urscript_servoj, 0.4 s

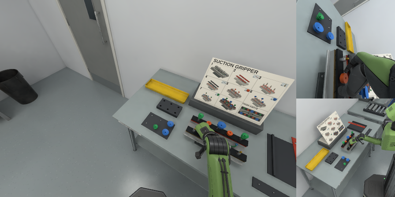R joints -5 10 120 -68 -32, 473 -243 964, 23 -47 -85, 90 44 0, 29, tips 15 15 124, 16 75 127, 7 44 74, -10 40 66. Torso joints 844. Base. Camera 129 13 1597, 66 11 -74, 17 -99 0
servoj([-0.0906, 0.1765, 2.0863, -1.1903, -0.5526])
rq_move(178)
set_thumb([0.015, 0.015, 0.124])
set_index([0.016, 0.075, 0.127])
set_middle([0.007, 0.044, 0.074])
set_ring([-0.010, 0.040, 0.066])
set_torso([0.844])
set_base([0.000, 0.000, 0.0000])

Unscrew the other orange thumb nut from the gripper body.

servoj([-0.0829, 0.1886, 2.0981, -1.2098, -0.4419])
rq_move(193)
set_thumb([0.014, 0.020, 0.124])
set_index([0.015, 0.073, 0.126])
set_ring([-0.010, 0.041, 0.066])
set_base([0.000, 0.000, 0.0013])
